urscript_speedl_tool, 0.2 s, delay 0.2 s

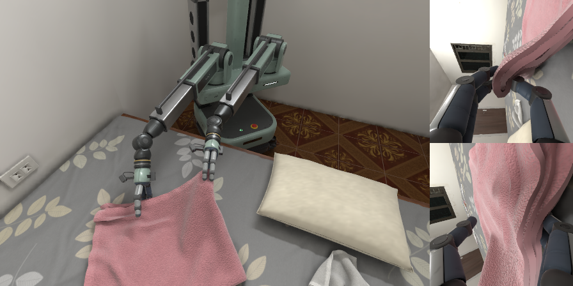R -247 715 346, 7 53 -84, -4 85 53, 84, tips 0 -51 146, 12 51 146, -12 48 147. L -15 601 408, -8 7 -99, 1 100 7, 6, tips 0 14 146, 12 -9 148, -12 -7 148. Camera 775, 1 73 69, 100 -1 0

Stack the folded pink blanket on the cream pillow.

speedl(in_tool([0.003, -0.003, 0.000, 0.00, 0.00, 0.00]), a=5) # right
rq_move(82) # right
set_thumb([0.000, 0.000, 0.000]) # right
set_index([0.000, -0.005, 0.006]) # right
set_middle([0.000, 0.006, 0.002]) # right
speedl(in_tool([0.000, 0.000, 0.000, 0.00, 0.00, 0.00]), a=5) # left
rq_move(255) # left
set_thumb([0.000, 0.000, 0.000]) # left
set_index([0.000, 0.000, 0.000]) # left
set_middle([0.000, 0.000, 0.000]) # left
